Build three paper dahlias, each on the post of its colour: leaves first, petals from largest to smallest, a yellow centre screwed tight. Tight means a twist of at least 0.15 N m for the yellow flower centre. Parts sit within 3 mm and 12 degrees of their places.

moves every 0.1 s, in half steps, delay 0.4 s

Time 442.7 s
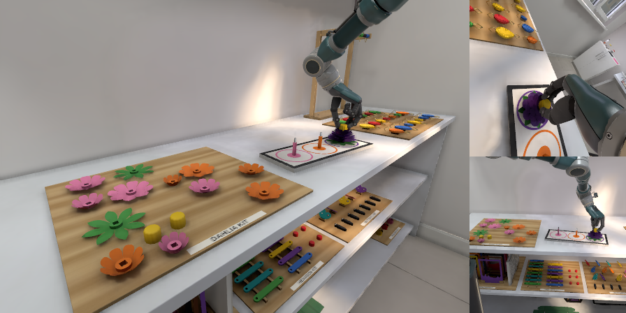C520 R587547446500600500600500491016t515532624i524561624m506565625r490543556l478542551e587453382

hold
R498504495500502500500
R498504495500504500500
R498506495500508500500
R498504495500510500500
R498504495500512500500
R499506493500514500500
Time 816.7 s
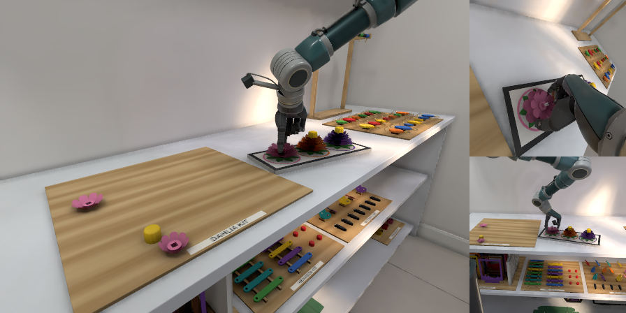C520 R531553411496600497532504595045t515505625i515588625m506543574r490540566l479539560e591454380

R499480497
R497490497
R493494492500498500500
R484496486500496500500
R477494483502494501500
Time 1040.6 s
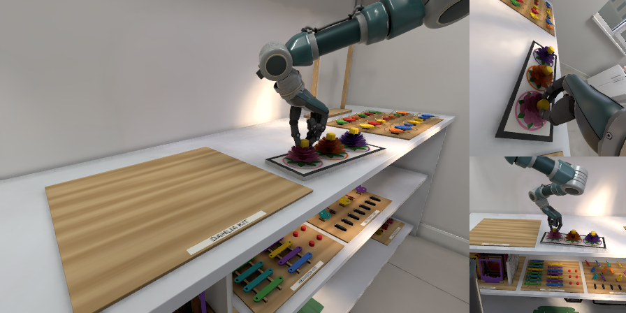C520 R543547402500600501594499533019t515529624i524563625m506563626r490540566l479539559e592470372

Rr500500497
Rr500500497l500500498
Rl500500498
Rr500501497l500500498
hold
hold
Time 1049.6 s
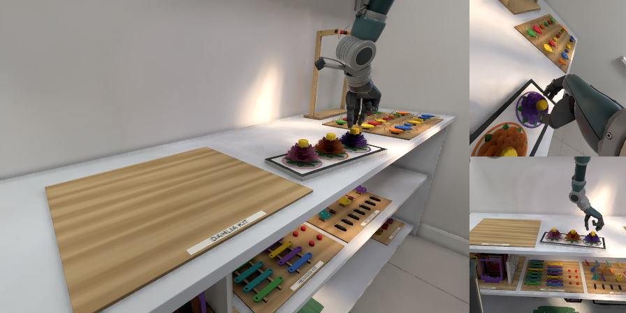C520 R590543431500600499572501570038t515520624i524573626m506573625r490540566l478539560e590420382

R502500496
R502502496
R502504496
R500504496
R501506494
R502506496
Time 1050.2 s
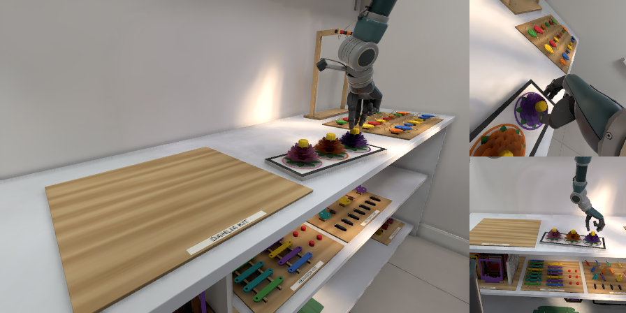C520 R590543432500600499571501570038t515520624i524573626m506573625r490540566l478539560e590421382

R502506496
R502504496
R502504496
R499502497
R499502497
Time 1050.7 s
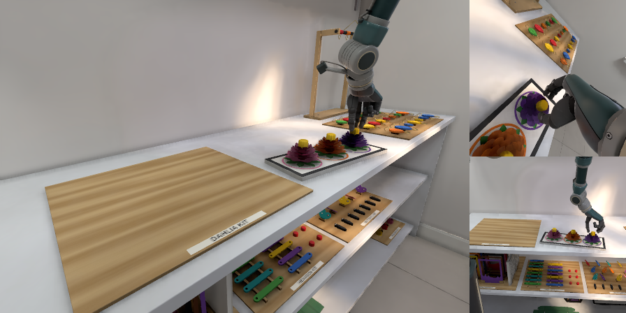C520 R590545431500600499571501570038t515520624i524573626m506573625r490540566l478539560e592423382

hold
R502500496
hold
hold
hold
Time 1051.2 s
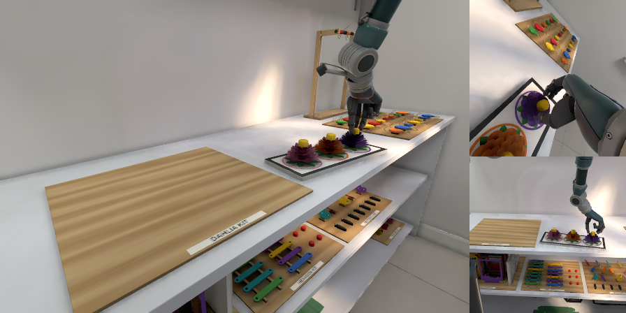C520 R590546431500600499571501570038t515520624i524573626m506573625r490540566l478539560e592424381

R499500497t500506500i500494500m500495500
hold
R499500497t500506500i500493500m500495500
Rt500505500i500493500m500495500
Rt500504500i500493500m500495500
Rt500505500i500493500m500495500
Rt500499500i500498500m500494500
Rt500504499i499496499m500498499
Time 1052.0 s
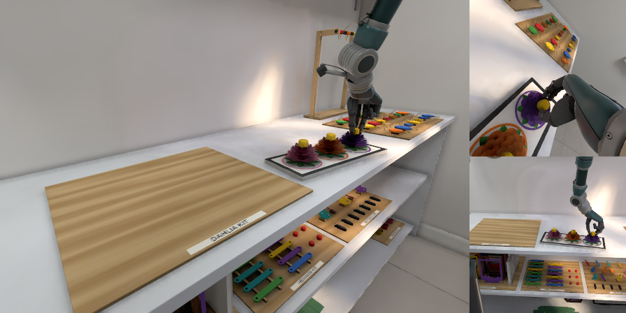C520 R590547431500600499571501570027t515526625i524567626m506568625r490540566l478539560e593425381

Rt501511497i498493498m500496498r500500498l501500498
Rt501515496i498492497m500496497r500500497
Rl501500497
Rt501514496i499491497m499494498r500500497
Rr500500497l501500497
hold
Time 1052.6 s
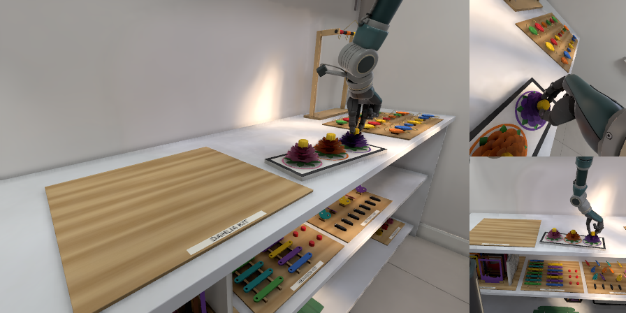C520 R590547431500600499571501570020t515528625i524562626m506563625r490540565l479539559e593425381

Rt501514496r500500497l500500498
R501498498t501515496m500494497l500500498
R500498500i498491497m500493497r500501497l500500498
R498498504502498501500r500501497l500501498
R497498507
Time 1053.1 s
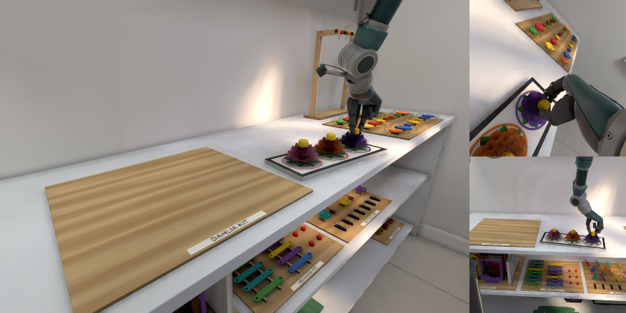C520 R590547431500600499571501570018t515529624i525562626m506563625r490540561l479539555e593425381

R498498510500498500500
R498498510t502516496r500501499l500501499
R498498510501498498500
R496498509
R497498507500496500500r500501499l500501499
R499498508
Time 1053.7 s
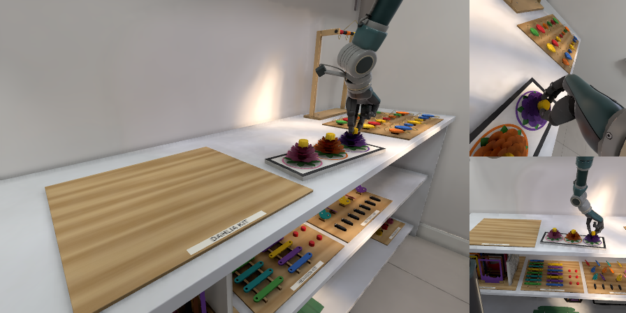C520 R590547434500600499570501571018t515529624i524561626m506563625r490541557l478540552e593426381

R498498510t502514496i498493498m500495498r499501499
R498498510502498501500
R497498507
R497498507500498500500
R497498507500498500500
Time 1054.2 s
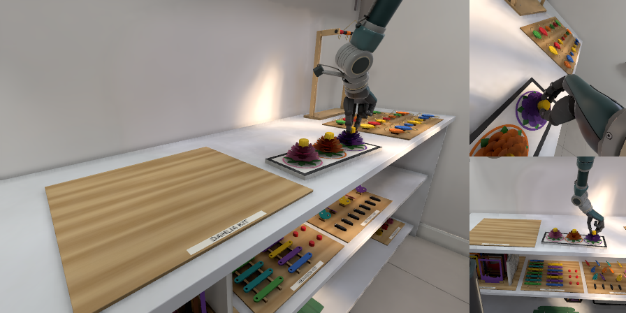C520 R589547436500600499569500573018t514529625i524561625m506563625r490542556l478542551e594428381

R499498508
R499498508500498500500
R496498509
R496498509502498501500
R499500508502498501500
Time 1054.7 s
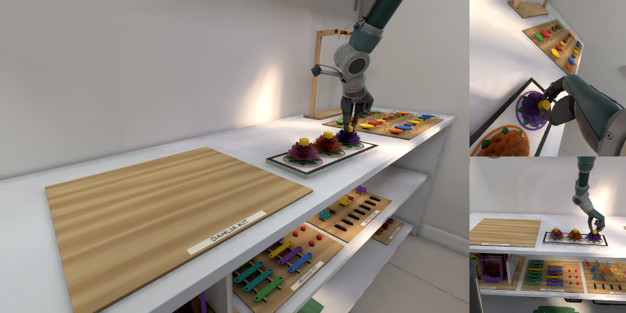C520 R588547439500600500567500574018t514529624i524561626m506563625r489543556l478542550e595430380

R499498508500498500500
R499498508500498500500
R498498510
R497498507500498500500
R498498505
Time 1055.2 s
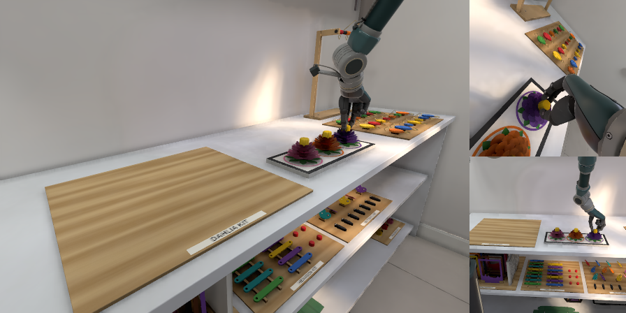C520 R588547442500600500566500575018t514529624i524561626m506563625r489543556l478542550e596432380

hold
hold
hold
Rt502507498i499497499m500497499
Rt500499500i500499500m500499500
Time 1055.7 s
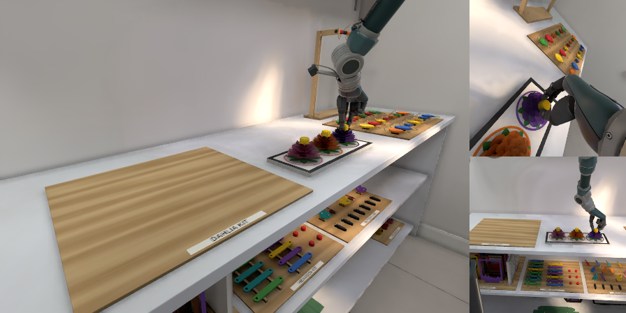C520 R587547445500600499565501576018t514529624i524560626m506563625r489543556l478542550e597434379

Ri500501500m500501500
Rt500499500i500502500m500502500
Rt500499500i500503500m500503500
Rt500498500i500503500m500503500
Rt501493500i500510500m500508500r500499504l501499503
Rt501490500i500513500m500511500r500499503l500499503
Rt501492500m501508500r500498507l501498506
Rt501496500r500499504l500499503
hold
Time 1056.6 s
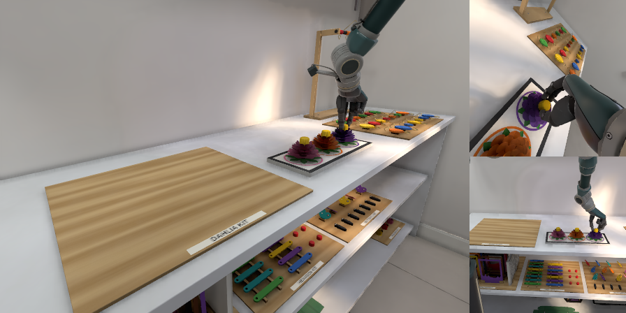C520 R587547445500600499565501576028t514525625i524566626m506568625r490542556l478542551e597434379

Rr500500502l501499503
hold
R499496497r500500502
Rr500500502l500500502
Rl500500501
R502496496
